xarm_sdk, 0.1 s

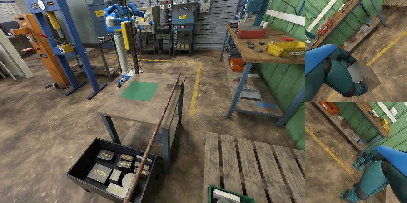R 448 -216 1022, 0 -1 -100, 100 9 0, 65, tips 15 6 125, 22 87 125, 4 87 125. L 445 194 1023, 0 0 -100, -100 0 0, 44, tips 14 -19 124, 21 -78 125, 4 -79 125. Base. Camera 1272 -1992 1364, -32 73 -61, 93 35 -8
right.set_servo_cartesian([447.5, -216.1, 1022.4, -179.8, 0.5, 95.2])
right.set_gripper_position(578)
right.move_thumb(15.0, 6.5, 124.8)
right.move_index(21.5, 86.6, 125.3)
right.move_middle(4.4, 86.9, 125.3)
left.set_servo_cartesian([445.3, 194.0, 1022.9, 180.0, -0.3, -89.9])
left.set_gripper_position(390)
left.move_thumb(13.8, -19.4, 124.2)
left.move_index(21.1, -78.1, 125.2)
left.move_middle(4.1, -79.0, 125.2)
base.move(0.0, 0.0, 0.0)

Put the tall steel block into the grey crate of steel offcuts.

right.set_servo_cartesian([446.8, -218.9, 1022.4, -180.0, 0.3, 95.2])
right.set_gripper_position(582)
right.move_thumb(15.1, 6.6, 124.9)
right.move_index(21.5, 86.7, 125.3)
right.move_middle(4.5, 87.4, 125.4)
left.set_servo_cartesian([444.4, 191.4, 1027.6, 180.1, 0.0, -89.9])
left.set_gripper_position(257)
left.move_thumb(16.9, -47.4, 116.2)
left.move_index(20.3, -59.3, 121.3)
left.move_middle(3.6, -67.7, 122.3)
base.move(-27.5, -46.1, 0.1)
